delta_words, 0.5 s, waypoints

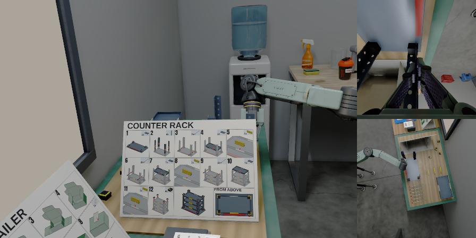R 226 519 1078, -12 83 -54, 98 2 -18, 3. Base. Camera 627, -2 33 94, 100 7 0

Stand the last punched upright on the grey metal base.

R left 1 down 2 away 4 tipnear 2 tipright 1 close 3 B500500500
